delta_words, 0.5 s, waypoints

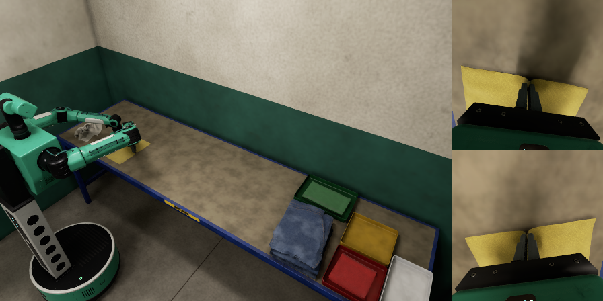R -677 1440 1784, 0 100 0, -56 0 -83, 4. L -789 1440 1860, 0 100 0, 57 0 82, 4. Base. Camera 1470, 0 63 78, 100 0 0

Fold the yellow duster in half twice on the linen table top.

R left 1 up 44 tipaway 1 tipright 1 close 2 L up 45 tipaway 1 close 3 B500500500
